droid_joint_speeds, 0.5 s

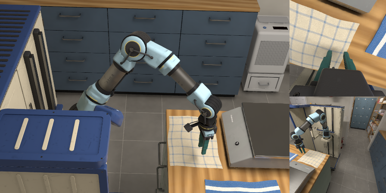R joints 66 30 -45 102 25 58 -45, 75 -630 982, 1 0 -100, -97 -23 -1, 30. Torso joints 630. Camera -980 -383 2242, 73 0 -68, 2 -100 2

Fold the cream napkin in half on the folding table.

[0.21, 0.32, 0.04, -0.20, 0.22, -0.03, 0.22, 0.63, 0.000]
